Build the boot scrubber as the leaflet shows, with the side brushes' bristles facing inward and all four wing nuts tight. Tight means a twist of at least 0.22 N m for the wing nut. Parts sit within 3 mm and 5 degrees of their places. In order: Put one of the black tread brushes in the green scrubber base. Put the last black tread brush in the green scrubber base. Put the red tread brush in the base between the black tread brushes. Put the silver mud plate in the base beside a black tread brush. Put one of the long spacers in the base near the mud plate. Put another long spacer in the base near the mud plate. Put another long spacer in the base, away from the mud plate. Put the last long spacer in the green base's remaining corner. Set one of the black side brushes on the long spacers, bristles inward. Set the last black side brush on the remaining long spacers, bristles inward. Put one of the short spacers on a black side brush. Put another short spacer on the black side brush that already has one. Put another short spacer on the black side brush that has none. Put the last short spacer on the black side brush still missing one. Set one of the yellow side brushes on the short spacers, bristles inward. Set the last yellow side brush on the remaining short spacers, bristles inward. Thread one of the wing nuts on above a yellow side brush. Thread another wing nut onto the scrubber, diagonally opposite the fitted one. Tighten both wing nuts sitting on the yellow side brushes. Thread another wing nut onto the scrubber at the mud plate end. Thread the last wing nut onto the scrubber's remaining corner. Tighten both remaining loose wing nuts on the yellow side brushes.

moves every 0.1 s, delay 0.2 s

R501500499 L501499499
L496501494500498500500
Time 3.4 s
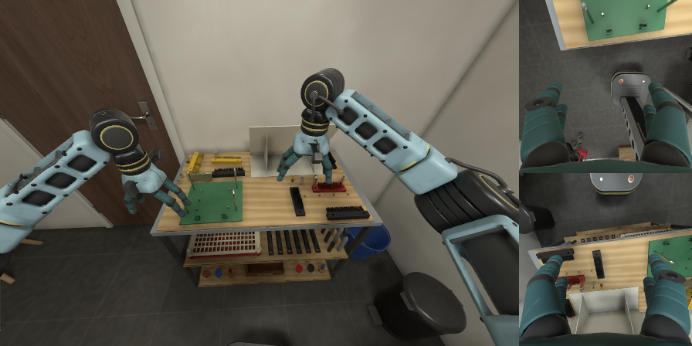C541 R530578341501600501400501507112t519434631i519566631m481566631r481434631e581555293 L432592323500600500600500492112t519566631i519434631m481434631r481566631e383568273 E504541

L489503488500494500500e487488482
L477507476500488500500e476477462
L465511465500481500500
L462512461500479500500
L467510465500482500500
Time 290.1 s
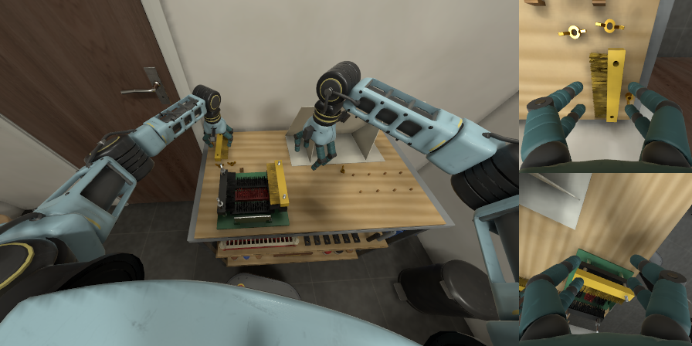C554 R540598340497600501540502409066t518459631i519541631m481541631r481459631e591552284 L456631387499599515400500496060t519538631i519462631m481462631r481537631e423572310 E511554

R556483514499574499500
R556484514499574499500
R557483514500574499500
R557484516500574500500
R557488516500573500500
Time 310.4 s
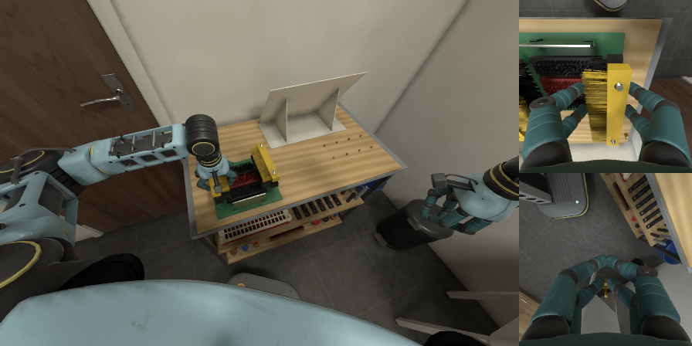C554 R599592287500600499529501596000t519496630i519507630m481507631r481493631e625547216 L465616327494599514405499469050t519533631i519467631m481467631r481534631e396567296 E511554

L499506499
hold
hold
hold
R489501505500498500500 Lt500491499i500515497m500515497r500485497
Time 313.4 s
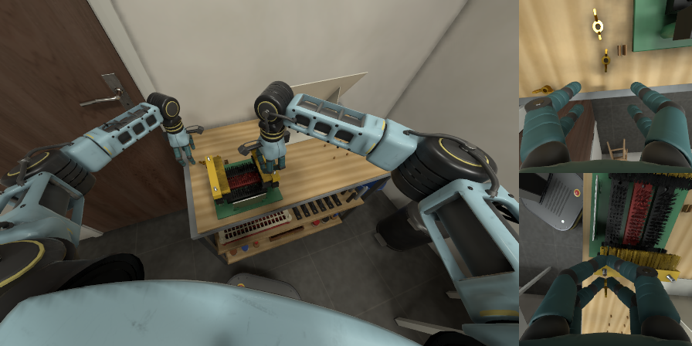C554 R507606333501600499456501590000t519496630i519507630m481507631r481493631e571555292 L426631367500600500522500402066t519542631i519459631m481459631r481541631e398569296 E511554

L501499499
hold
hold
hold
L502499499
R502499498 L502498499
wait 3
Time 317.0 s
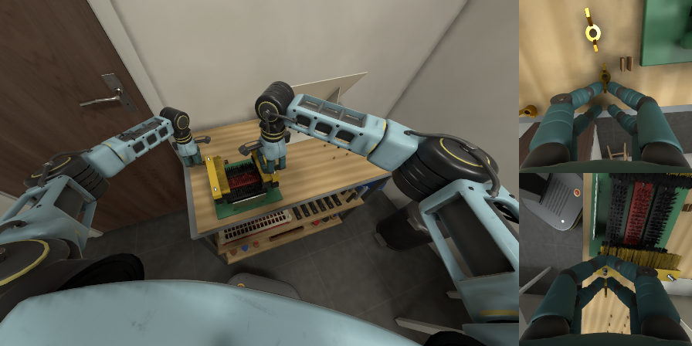C554 R507606333501600499456501590000t519496630i519507630m481507631r481493631e571555291 L430643368500600500521500402002t519508631i519490631m481488630r481510631e402574297 E511554

Lr500496501
Lt500494498i500508497m500505498r500496498
Lt500490497i500514495m500512495r500491495
Lt500487495i500518492m500517492r500488492
L500498499m500514493
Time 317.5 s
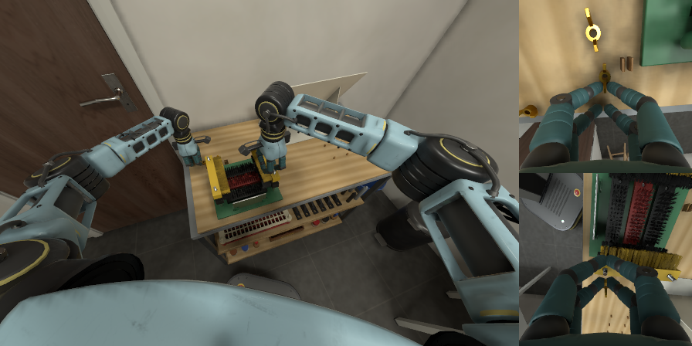C554 R507606333501600499456501590000t519496630i519507630m481507631r481493631e571555291 L430643368500600500521500402002t519508631i519490631m481488631r481505631e402574297 E511554

L500494499
L500488500
L500481500
L501476499
L501478499
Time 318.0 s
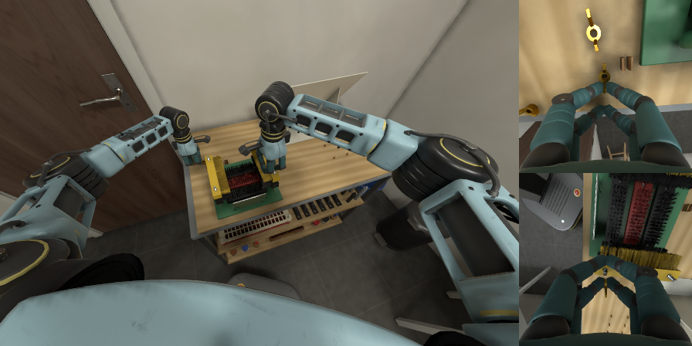C554 R507606333501600499456501590000t519496630i519507630m481507631r481493631e571555291 L430642368500600500521500402000t519506631i519491631m481493629r481504629e401574297 E511554

L502482498
L501489499
hold
hold
hold
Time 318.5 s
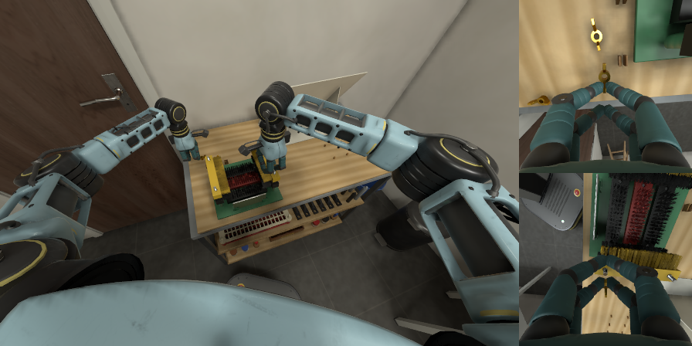C554 R507606333501600499456501590000t519496630i519507630m481507631r481493631e571555292 L430635368500600500521500402000t519506631i519491631m481493629r481504629e400572297 E511554

hold
R500499498
R498499497
R496499496
R495500495501500499500
R496501496
R497503496
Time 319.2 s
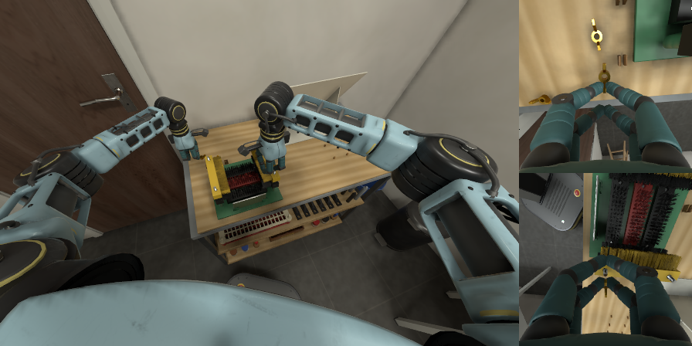C554 R507606332501600499456501590000t519496630i519507630m481507631r481493631e571555292 L430634368500600500521500402000t519506631i519491631m481493629r481504629e400571297 E511554

R499505497
R500507498
R501507499
R501507499
R500507498
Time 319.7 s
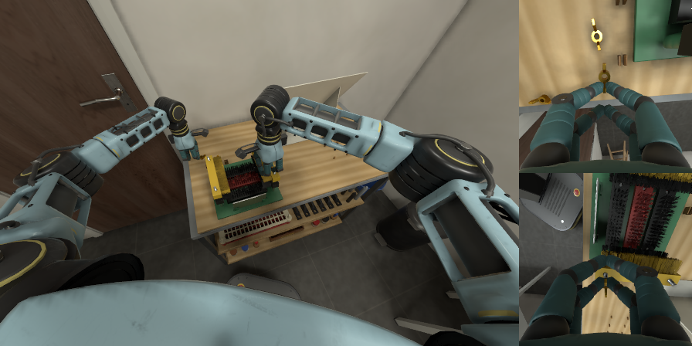C554 R505607332502600500456501590000t519496630i519507630m481507631r481493631e570556292 L430634368500600500521500402000t519506631i519491631m481493629r481504629e400571297 E511554

R500507498
R500507498
R501506499
hold
hold
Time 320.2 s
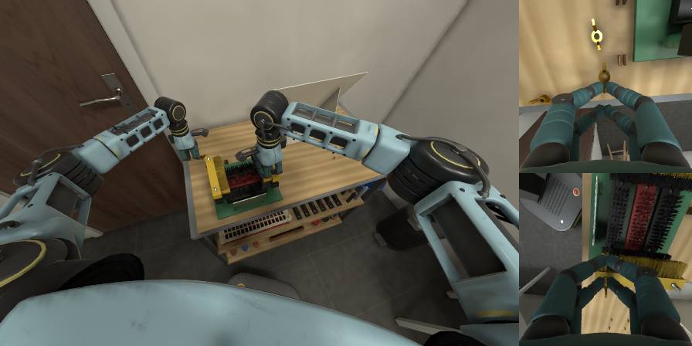C554 R505610331502600500456501590000t519496630i519507630m481507631r481493631e570557292 L430634368500600500521500402000t519506631i519491631m481493629r481504629e400571297 E511554

R502499499m500483491
hold
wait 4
L501490498
L502479498500498500500
L506460495500494500500
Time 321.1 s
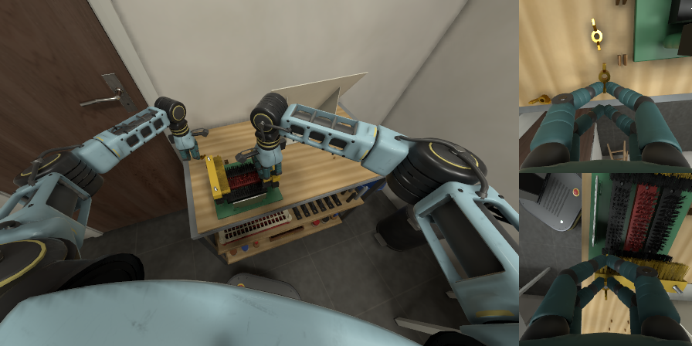C554 R505611331502600500456501590000t519496630i519507630m481507631r481493631e570557292 L430634368500600500521500402000t519506631i519491631m481493629r481504629e400571298 E511554

L510445491500487500500
L520436482500474500500
L529435472500460500500
L537446461499446500500
L542459454499436500500e496495498
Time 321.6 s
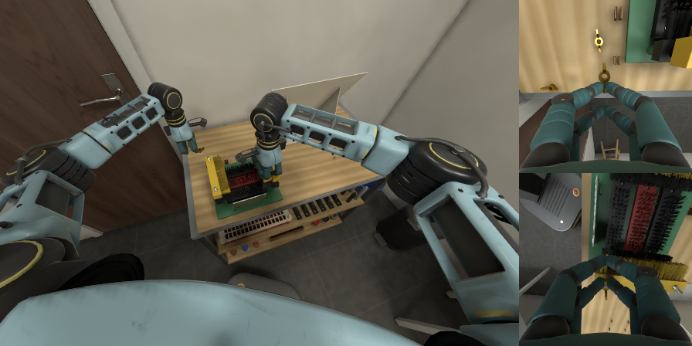C554 R505611331502600500456501590000t519496630i519507630m481507631r481493631e570557292 L433620366500600501532500405000t519506631i519491631m481493629r481504629e398568297 E511554

L545472450499431500500
L547481450499430500500
L543489453499435500500
L536496459499444499500
L525502471499461499500
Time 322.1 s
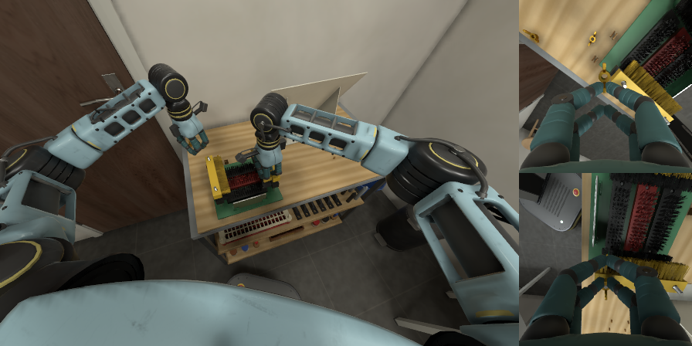C554 R505611331502600500456501590000t519496630i519507630m481507631r481493631e570557292 L448605350500600501590501456000t519506631i519491631m481493629r481504629e396566296 E511554

L515507482499476499500
L508507491
L504505495
L502502497499499500500
hold
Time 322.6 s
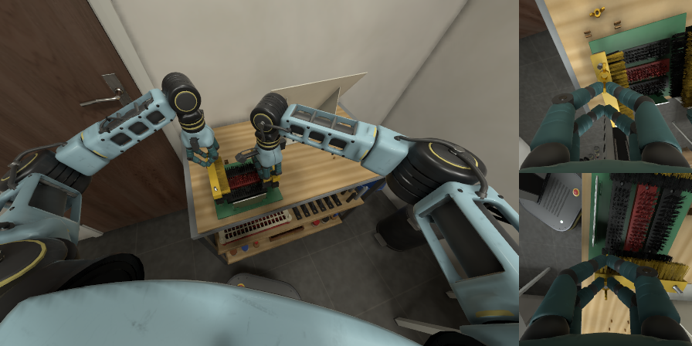C554 R505611331502600500456501590000t519496630i519507630m481507631r481493631e570557292 L457605340500600501600500506000t519506631i519491631m481493629r481504629e397569296 E511554

hold
hold
hold
L500499500
L498500502
L496500504
